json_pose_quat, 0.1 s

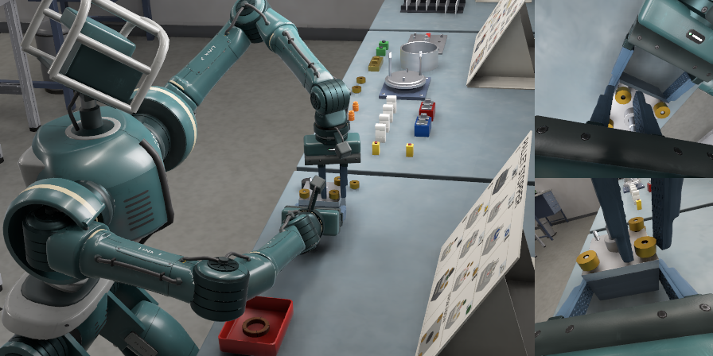R 398 218 27, -4 95 -29, 100 5 0, 84. L 427 219 74, 0 0 -100, -97 -25 0, 28. Base. Camera 798 -1342 943, -28 84 -46, 96 28 -7
{"right": {"position": [0.398, 0.218, 0.027], "rotation": [0.429, -0.555, -0.582, -0.410], "gripper": 0.084}, "left": {"position": [0.427, 0.219, 0.074], "rotation": [0.001, 0.792, -0.611, -0.001], "gripper": 0.028}, "base": [0.000, 0.000, 0.000]}

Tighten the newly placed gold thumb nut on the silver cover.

{"right": {"position": [0.397, 0.218, 0.028], "rotation": [0.429, -0.555, -0.582, -0.412], "gripper": 0.074}, "left": {"rotation": [0.001, 0.806, -0.592, -0.001]}}
